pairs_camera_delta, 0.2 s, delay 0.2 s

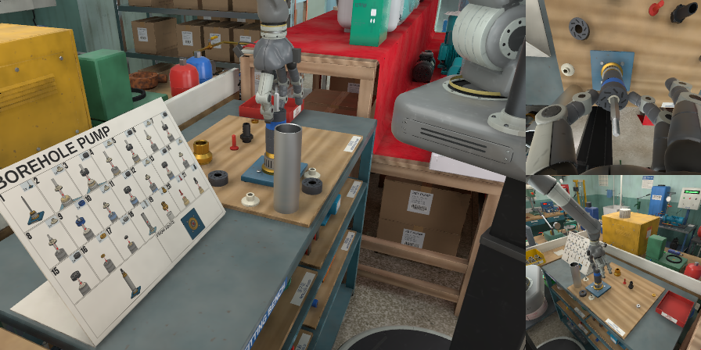R 30 -166 1059, 2 87 49, 41 -46 79, 51, tips 0 -38 176, 30 95 176, 0 36 178, -30 94 176. Base. Camera 546, 0 -88 -47

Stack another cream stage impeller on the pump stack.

position x=-45 y=-16 z=-17 rotation rx=-0.4 ry=-4.2 rz=-3.2 grip=+7 thumb thumb_x=+0 thumb_y=-3 thumb_z=+0 index index_x=+0 index_y=+24 index_z=-14 middle middle_x=+0 middle_y=+3 middle_z=+0 ring ring_x=+0 ring_y=+26 ring_z=-16 | base forward=+0 left=+0 turn_left=+0.0
